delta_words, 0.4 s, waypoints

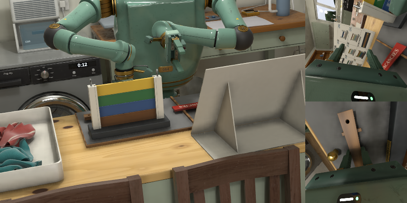R -134 659 1693, 0 100 0, 26 0 -97, 29. L 64 493 1692, 24 31 -92, -8 95 30, 69. Camera 1550, -2 35 94, 100 7 0

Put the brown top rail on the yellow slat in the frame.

R right 1 up 29 near 2 close 28 L right 0
